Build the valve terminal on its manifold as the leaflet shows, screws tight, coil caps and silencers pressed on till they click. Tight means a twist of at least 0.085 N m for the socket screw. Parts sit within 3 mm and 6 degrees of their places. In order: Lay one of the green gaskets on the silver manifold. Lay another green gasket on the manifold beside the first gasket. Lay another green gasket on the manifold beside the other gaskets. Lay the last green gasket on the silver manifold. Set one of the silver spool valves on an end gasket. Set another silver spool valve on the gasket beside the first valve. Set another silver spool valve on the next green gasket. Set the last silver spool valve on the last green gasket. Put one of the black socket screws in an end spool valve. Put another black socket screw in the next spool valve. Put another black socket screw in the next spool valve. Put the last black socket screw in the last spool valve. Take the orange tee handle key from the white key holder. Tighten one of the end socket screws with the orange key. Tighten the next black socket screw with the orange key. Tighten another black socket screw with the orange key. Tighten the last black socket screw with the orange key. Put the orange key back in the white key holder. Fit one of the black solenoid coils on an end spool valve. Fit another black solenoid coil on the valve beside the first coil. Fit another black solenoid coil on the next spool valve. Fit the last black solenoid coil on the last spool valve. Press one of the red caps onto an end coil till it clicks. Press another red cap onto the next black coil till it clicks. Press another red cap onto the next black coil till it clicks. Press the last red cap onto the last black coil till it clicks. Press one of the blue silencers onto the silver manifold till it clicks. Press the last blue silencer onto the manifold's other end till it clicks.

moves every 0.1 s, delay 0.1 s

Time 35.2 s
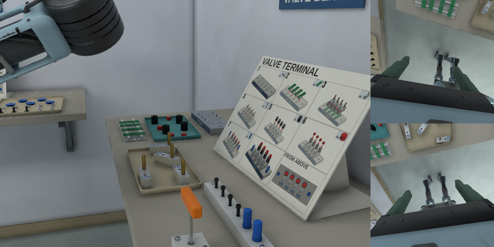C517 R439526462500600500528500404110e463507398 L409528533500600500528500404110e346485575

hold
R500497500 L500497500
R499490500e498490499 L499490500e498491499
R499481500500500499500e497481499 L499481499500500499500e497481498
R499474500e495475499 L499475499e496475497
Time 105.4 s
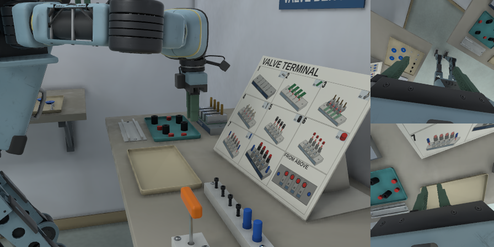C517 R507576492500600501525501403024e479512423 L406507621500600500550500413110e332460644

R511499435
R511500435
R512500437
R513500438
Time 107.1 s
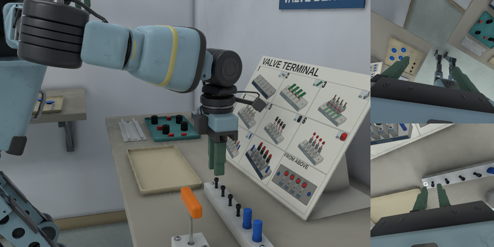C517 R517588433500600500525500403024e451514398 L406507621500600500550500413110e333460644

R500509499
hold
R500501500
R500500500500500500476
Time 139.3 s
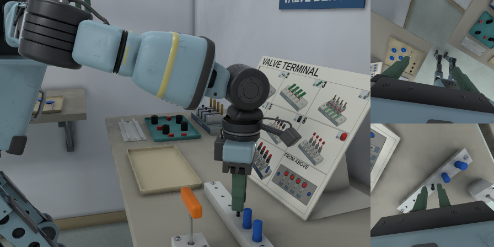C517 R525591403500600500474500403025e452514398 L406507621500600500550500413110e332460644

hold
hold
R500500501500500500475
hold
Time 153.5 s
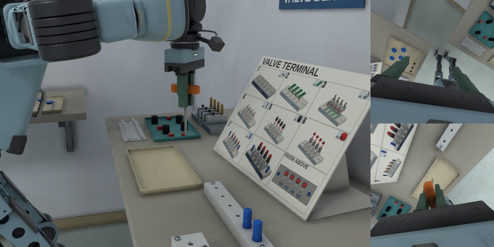C517 R501558464500600499459499409015e457511402 L406507621500600500550500413110e332460644

R497499565500482500500
R498500565500482500500e542496545
R499501564501481500500e538495550
R499500563501481500500e533495551
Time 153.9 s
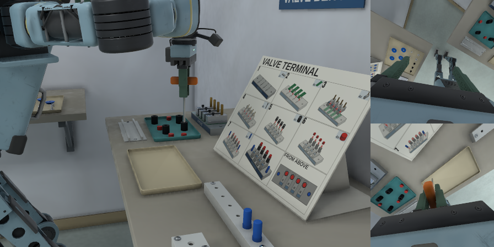C517 R501558492500600499485499401015e477510420 L406507621500600500550500413110e333460644

R499499563501481500500e529494555
R501500564500481500500e526497561
R505500566500481499500e521499563
R509500565501482499500e515499563
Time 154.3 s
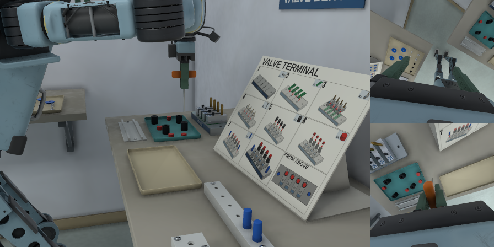C517 R501558520499600500514500401015e490508444 L406507621500600500550500413110e333460644

R513498563501482500500e509498562
R516500562500481500500e504500563
R519500563501481499500e499499564
R520501561501482499500
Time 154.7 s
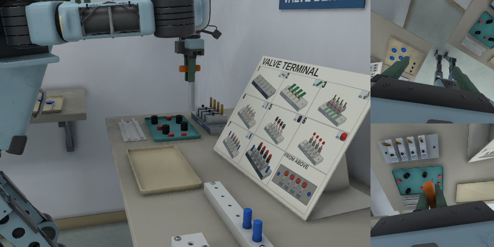C517 R506558547499600499541500409015e495507472 L406507621500600500550500413110e332460644

R520500559501483499500
R518503553501484499500
R516508546500485499500
R513515532500489499500
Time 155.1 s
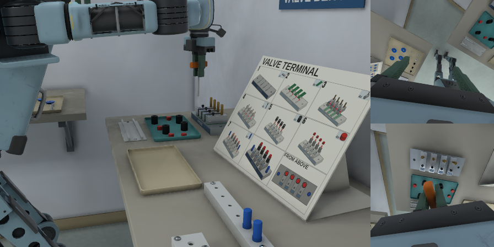C517 R514559573499600500563500422015e490508499 L406507621500600500550500413110e333460644

R508522517501494499500
R506519505
R503509500
hold
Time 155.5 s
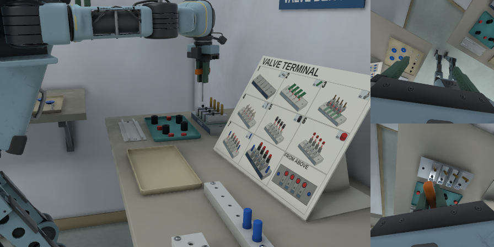C517 R517566582500600500571500430015e485512512 L406507621500600500550500413110e332460644

hold
hold
hold
hold
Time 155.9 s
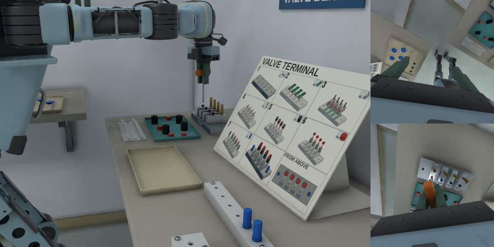C517 R518567582500600500571500429015e485512512 L406507621500600500550500413110e332460644

R500502501
R499504501
R499505501
R499505500
R499505500
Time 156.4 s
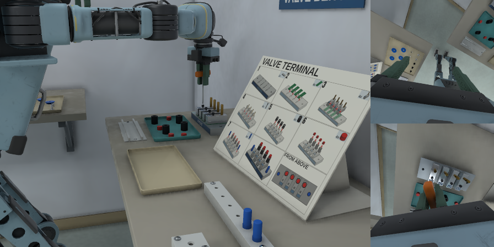C517 R517568582500600500571500429015e485513512 L406507621500600500550500413110e332460644

R500505500500501500500
R500504501499506500500
R499503501499514501500
R499501500500531501500
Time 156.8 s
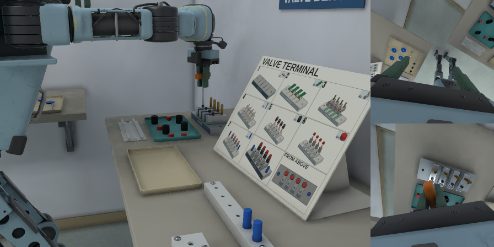C517 R517570582500600500568500427015e485513512 L406507621500600500550500413110e332460644

R499501500500548500500
R499501500500556500500
R499501500500557501500
R499501500500557501500
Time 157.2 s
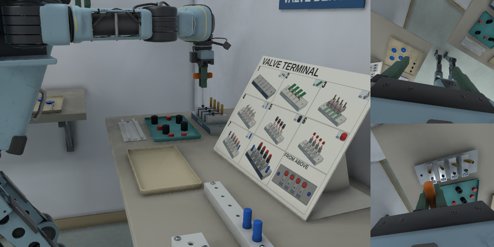C517 R517570582501600500513500401015e484513513 L406507621500600500550500413110e332460644

R499501500500557500500
R499501500500558500500
R500501500500558501500
R500501500500557501500
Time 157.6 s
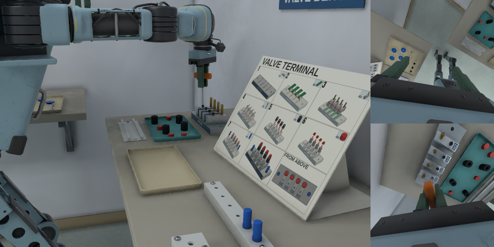C517 R517570582501600500434500425015e484514513 L406507621500600500550500413110e332460644

R499502500500557500500
R499501500500557500500
R500501500500558500500
R500501501500558500500
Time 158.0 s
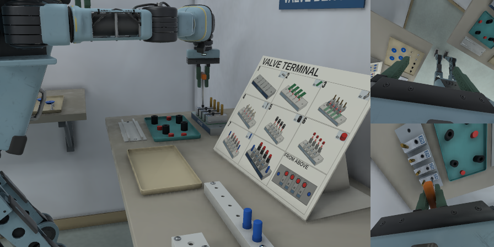C517 R517570582500600500400500500015e484514513 L406507621500600500550500413110e332460644

R500501501500557500500
R500501500500557500500
R500501500500558500500
R499501500500558500500
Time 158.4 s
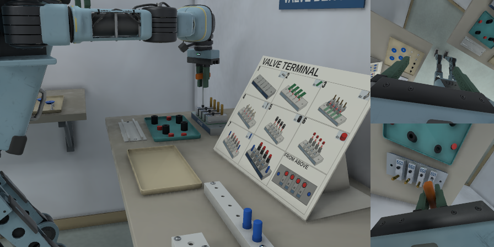C517 R517570583500600500434500575015e484514513 L406507621500600500550500413110e332460644

R499501500500557500500
R499501500500557501500
R499501500500557501500
R499501501500557500500
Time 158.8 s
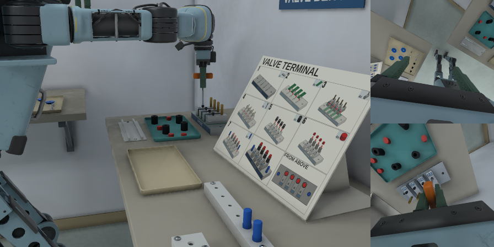C517 R517570582500600500514500599015e484514513 L406507621500600500550500413110e332460644

R499501501500557500500
R499501501501558501500
R499501501501558501500e500497499
R499501501500557500500
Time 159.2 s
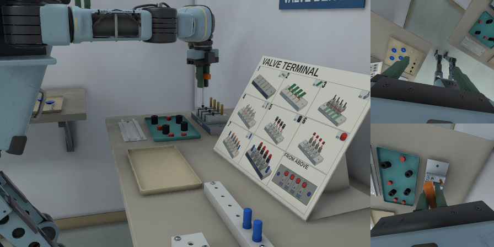C517 R517570582500600500584500555015e484514513 L406507621500600500550500413110e332460644

R499501501500553500500
R499501500500534500500
R500501500
R500501500501502501500
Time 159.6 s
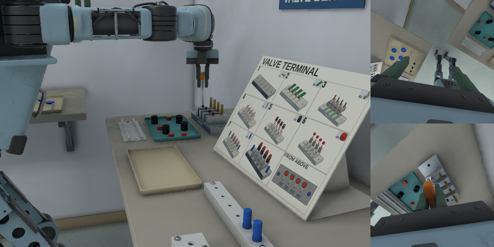C517 R517570583501600499599499487015e484513513 L406507621500600500550500413110e332460644

hold
hold
R500498500
R500495500500495500500
